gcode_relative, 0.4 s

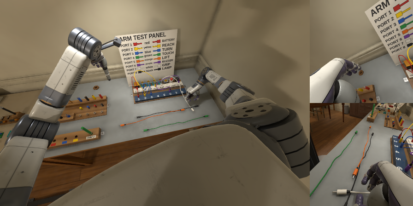R 384 -495 55, -43 13 -89, 30 95 0, 12, tips 18 28 106, 17 66 108, 6 44 74, -10 40 66, -21 39 59. L 624 -13 356, 0 0 -100, -100 0 0, 96, tips 15 12 123, 21 -106 124, 4 -106 125, -13 -107 122, -28 -104 102. Base. Camera 111 -32 741, 48 -25 -84, -46 -89 0

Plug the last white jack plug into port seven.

T1 G91 G1 X-28.9 Y9.0 Z-17.7 A1.2 B3.0 C1.2 S11.4
